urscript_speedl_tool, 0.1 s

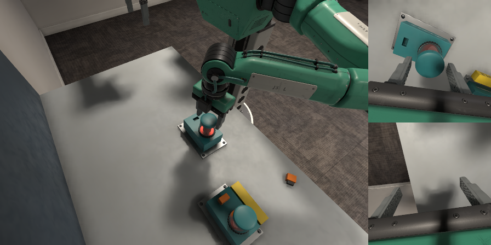R -170 360 747, 0 100 0, 60 0 -80, 110. L 82 490 361, 1 100 0, 73 0 -68, 66. Camera 621, 1 82 58, 100 -1 0

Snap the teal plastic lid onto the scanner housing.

speedl(in_tool([0.000, 0.000, 0.000, 0.00, 0.00, 0.00]), a=5) # right
rq_move(0) # right
speedl(in_tool([-0.003, -0.003, 0.001, -0.01, -0.03, 0.00]), a=5) # left
rq_move(195) # left
